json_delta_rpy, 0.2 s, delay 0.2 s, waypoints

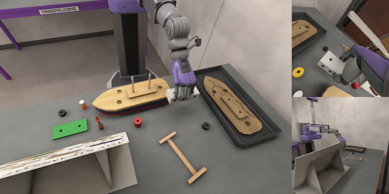R 752 134 124, 1 -1 -100, 99 12 1, 43, tips 16 17 122, 21 75 123, 4 74 124, -13 74 119, -28 71 107. Base. Camera 1102 -79 574, -61 11 -79, 17 99 1

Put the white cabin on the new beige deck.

{"arm": {"position": {"x": -35.0, "y": -70.8, "z": 71.9}, "rotation": {"roll": 0.5, "pitch": 0.5, "yaw": -0.1}, "grip": 0.31, "thumb": {"thumb_x": 0.3, "thumb_y": 20.5, "thumb_z": -4.7}, "index": {"index_x": -0.3, "index_y": -10.6, "index_z": -1.2}, "middle": {"middle_x": -0.4, "middle_y": -8.4, "middle_z": -1.8}, "ring": {"ring_x": 0.2, "ring_y": -3.5, "ring_z": -0.6}, "little": {"little_x": 0.1, "little_y": 0.6, "little_z": 0.2}}, "base": {"forward": -0.1, "left": 0.0, "turn_left": 0.0}}
